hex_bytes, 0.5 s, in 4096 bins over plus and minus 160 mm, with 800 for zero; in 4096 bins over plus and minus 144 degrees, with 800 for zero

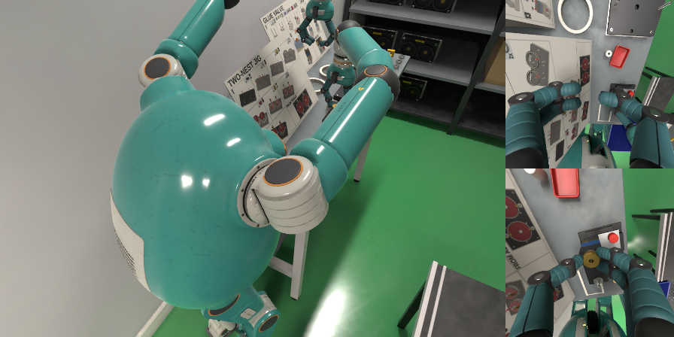R 243 634 924, -2 100 0, 74 2 -67, 16, tips 0 -17 145, 12 17 146, -12 16 146. L 193 509 1098, -1 100 -1, 85 0 -52, 22, tips 0 20 129, 12 -19 130, -12 -19 130. Base. Camera 1619, -3 70 71, 100 4 0

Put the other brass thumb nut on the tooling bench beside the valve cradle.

7EB80B8067F87FE48FFE98007F680F80081081380081681B800800800800800800D28800800800800800800800800800800800800
